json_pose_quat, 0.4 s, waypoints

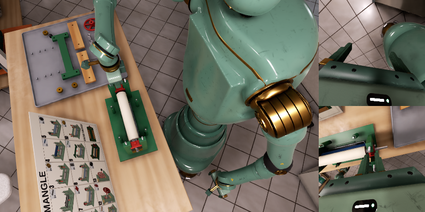R 399 -143 1017, -1 0 -100, -4 -100 0, 18. L 75 344 521, 1 0 -100, 0 -100 0, 110. Base. Camera 402 331 1765, -15 -39 -91, -94 35 1
{"right": {"position": [0.399, -0.143, 1.017], "rotation": [0.000, 1.000, -0.021, -0.007], "gripper": 0.018}, "left": {"position": [0.075, 0.344, 0.521], "rotation": [0.001, -1.000, 0.000, -0.004], "gripper": 0.110}, "base": [0.000, 0.000, 0.000]}

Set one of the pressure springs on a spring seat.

{"right": {"position": [0.406, -0.176, 1.072], "rotation": [0.002, 0.997, -0.072, -0.010], "gripper": 0.030}, "base": [0.000, 0.000, -0.001]}
